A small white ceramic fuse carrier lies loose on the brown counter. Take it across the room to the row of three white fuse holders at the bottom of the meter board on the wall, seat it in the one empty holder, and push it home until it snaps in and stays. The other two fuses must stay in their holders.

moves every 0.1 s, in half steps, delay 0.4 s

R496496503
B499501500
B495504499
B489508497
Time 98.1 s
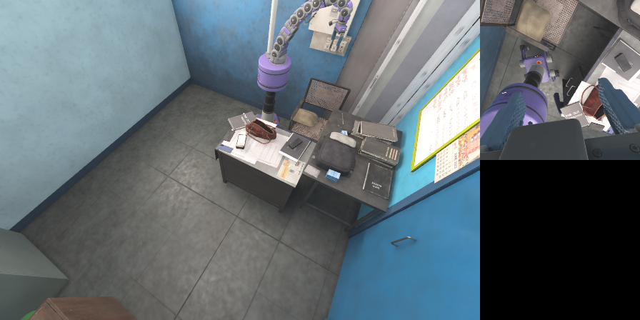C556 R697710690500600500513500401094e650650723

B483513496
B478517495
B473521494
B468524493
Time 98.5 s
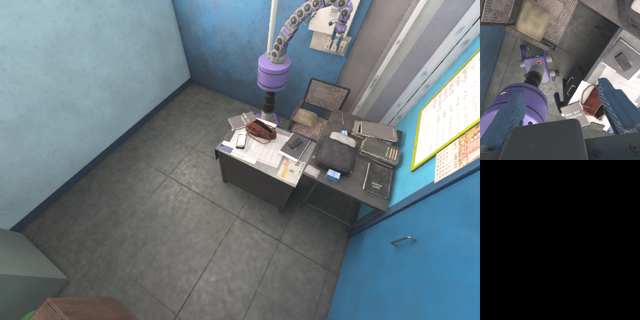C556 R696710690500600501513501401094e649650723

B464528492
B460531492
B456534491
B452536489
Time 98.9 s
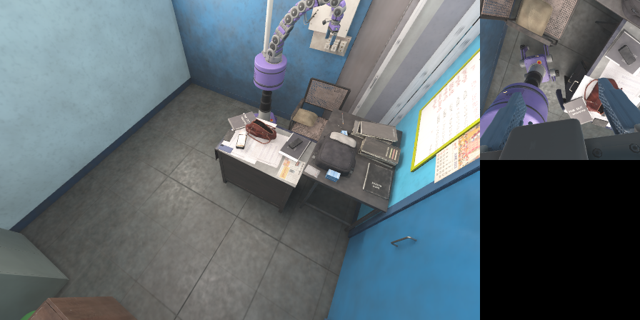C556 R683710695500600501511501401094e638650729

B449539488
B447541488
R496498503 B445543488
B443544488
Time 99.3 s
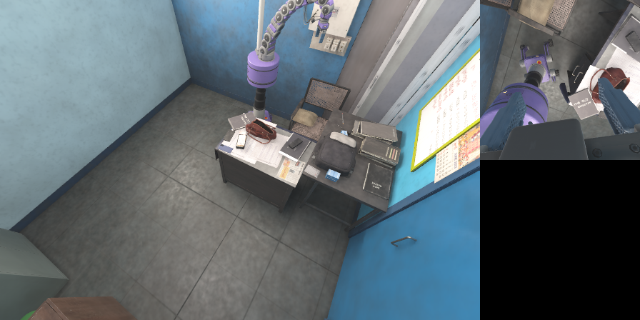C556 R662710704500600501509501400094e619650738

B442545488
B442545487
B441545487
B442545487
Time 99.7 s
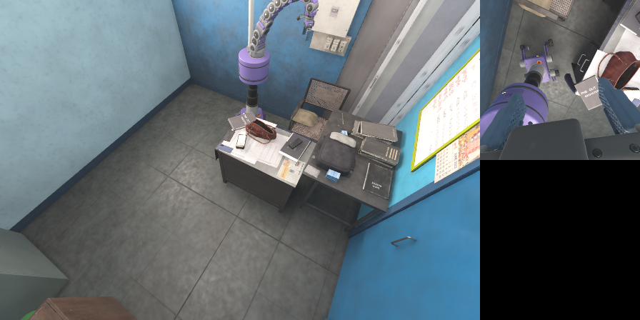C556 R635710716500600501505501400094e594650751

B443544487
B445542488
B447541489
B450539489
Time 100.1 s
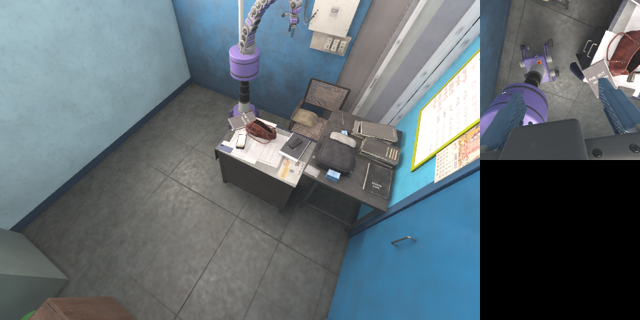C556 R605710730500600501501501400094e567650767

B453537489
B456534490
B459531491
B464527492
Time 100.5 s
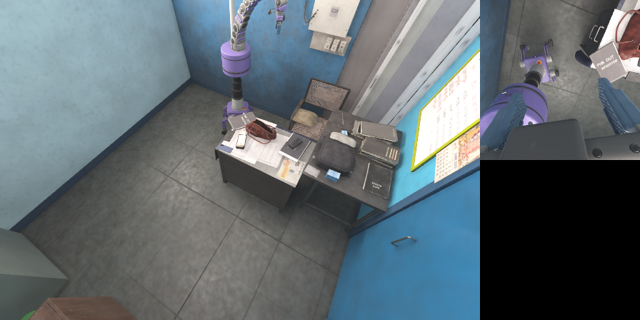C556 R579710745500600501498501400094e541651782

B469524493
B474520495
B478517496
B484512496
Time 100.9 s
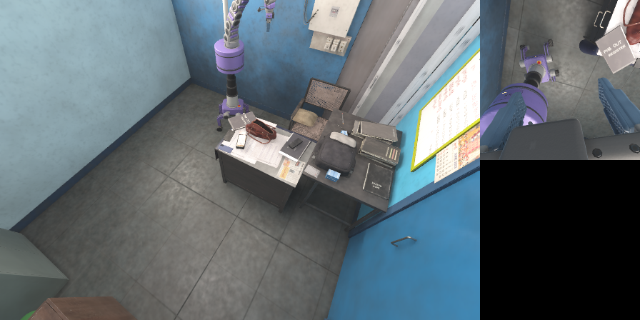C556 R558710757500600500495500400094e521651795

B489508497
hold
hold
B499496500
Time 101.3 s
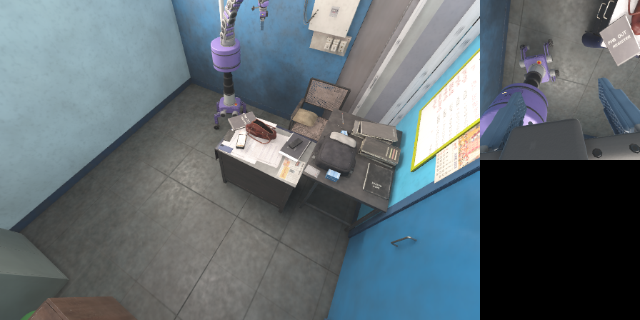C556 R547709764500600500493500400094e509651804

B498492499
B497489498
B496485497
B494482497
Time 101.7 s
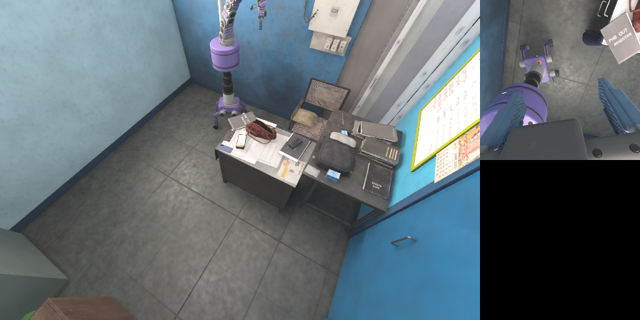C556 R545710765500600500493500400094e506651805

B493478497
B492475496
B492471496
B491468495
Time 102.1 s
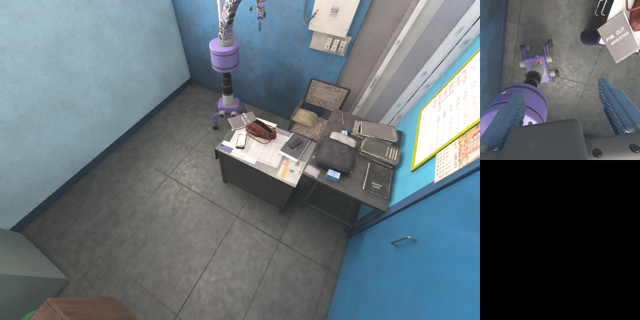C556 R542709760500600500492500400094e504651801

B489465494
B488462494
B488458494
B487455493
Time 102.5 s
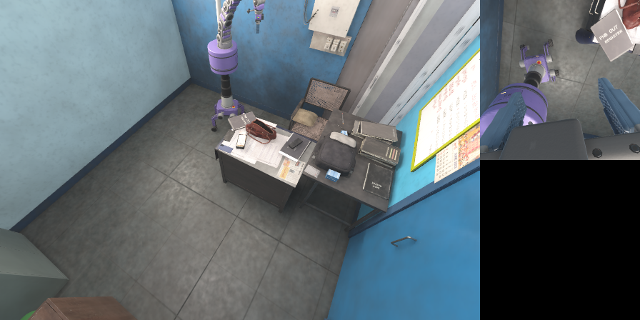C556 R537709747500600500491500400094e499651790

B485453492
B484450492
B484447492
B483445491
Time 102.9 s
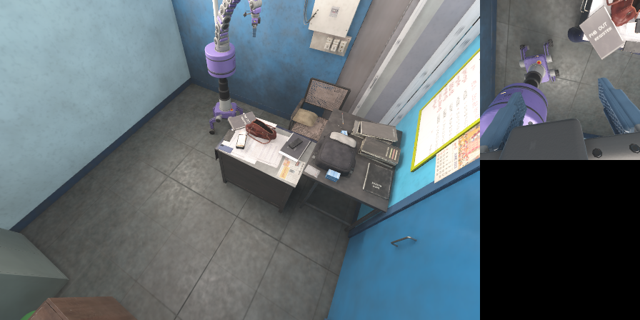C556 R528709729500600500489500401094e492651773

B483443491
B482440491
B481438490
B480437490
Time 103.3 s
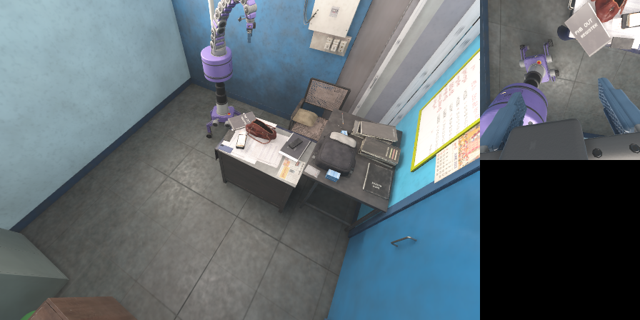C556 R517709706500600500487500401094e482651751

B480435490
B480433489
B479431489
B478430489
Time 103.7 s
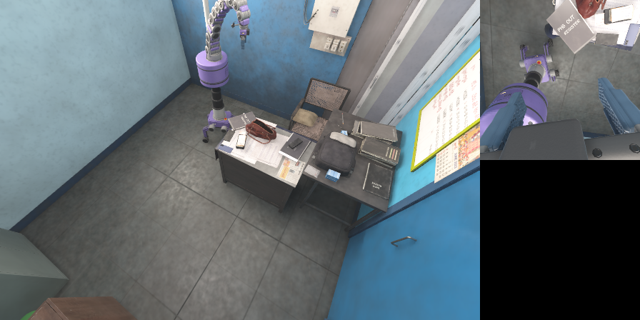C556 R503709679500600500484500401094e470651726

B478429489
B478428489
B478427489
B477427488
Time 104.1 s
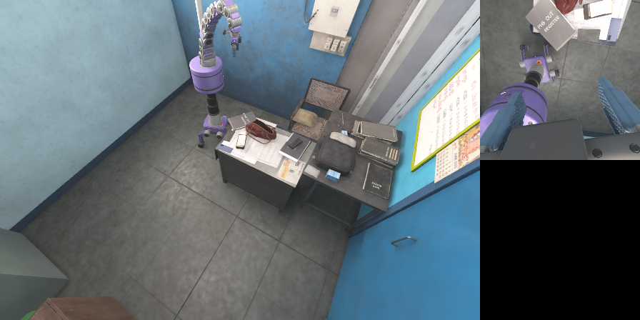C556 R487710649500600500481500402094e455651697

B477427488
B477426488
B478426488
B477426488
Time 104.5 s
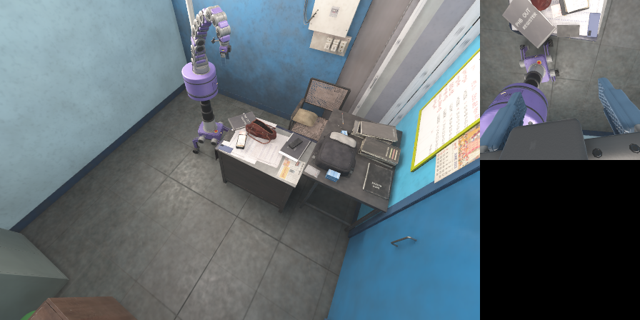C556 R468710617500600500478500403094e438651667

B477426489
B478427489
B478428488
B478428488
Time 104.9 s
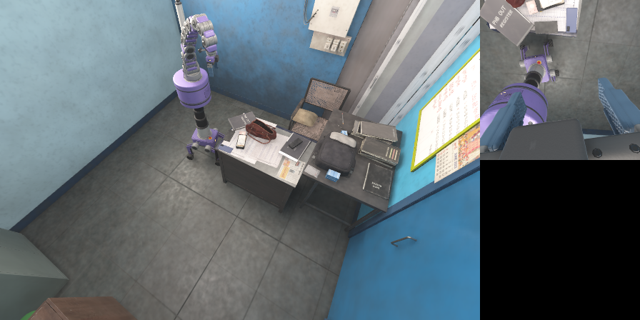C556 R448710585500600501474501403094e420651637

B478429489
B478430489
B479432489
B480434490
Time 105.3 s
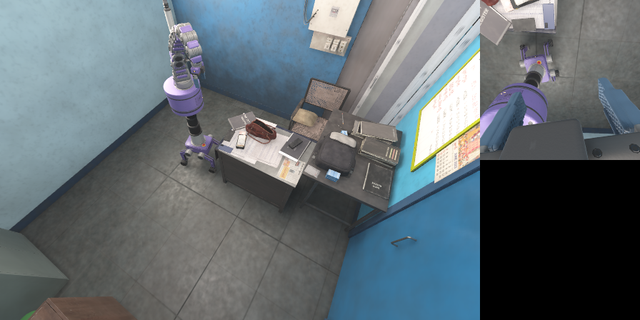C556 R427710555500600501471501404094e400651607

B480435490
B480436490
B481439490
B482441491
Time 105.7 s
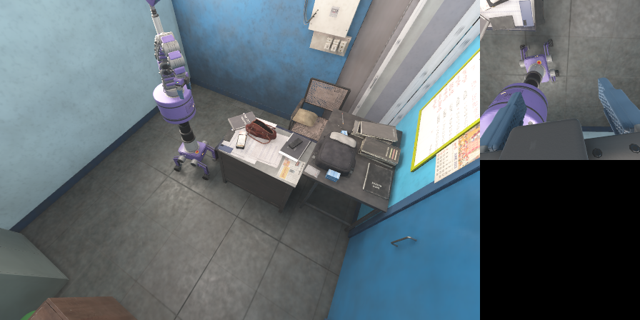C556 R405710526500600501468501405094e381651580

B483443491
B484445491
B484448492
B485450492
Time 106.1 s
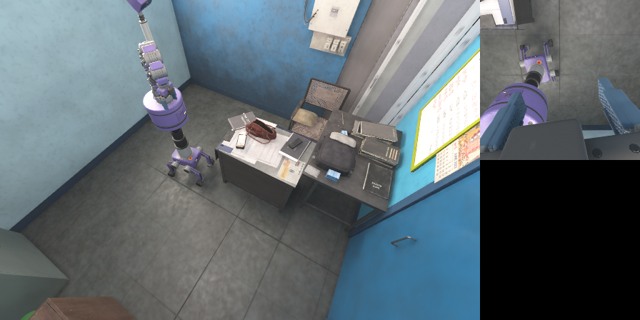C556 R385710502500600501465501406094e362650555

B486453492
B487456493
B487460494
B488462494
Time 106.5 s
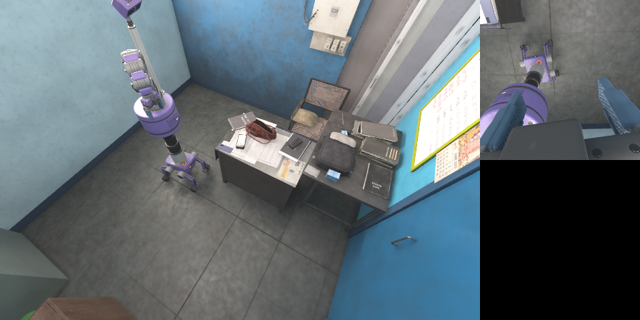C556 R370710483500600501463501407094e346650535

B489465494
B491469495
B492472496
B493475496
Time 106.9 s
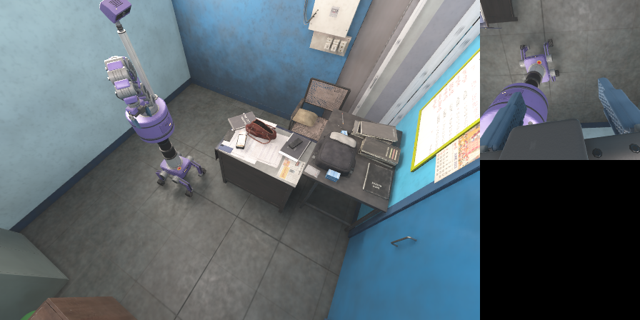C556 R354710464500600501461501408094e332650518

B493479497
B494483497
B496486498
B497489498
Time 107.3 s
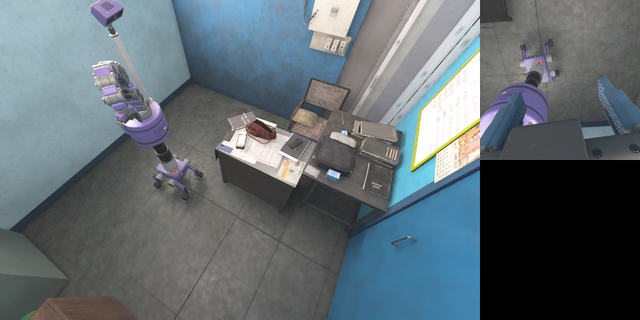C556 R344710453500600501459501409094e322650507

B498493499
hold
hold
hold
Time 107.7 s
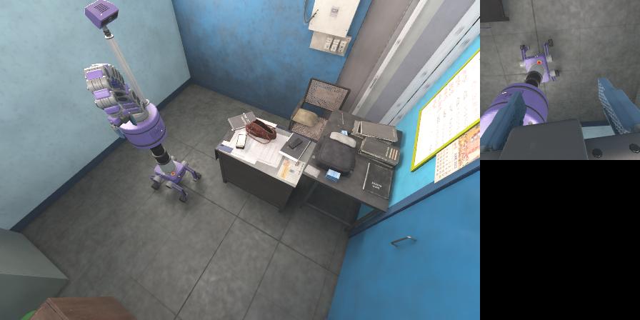C556 R337710447500600501459501409094e316650501

hold
hold
hold
hold
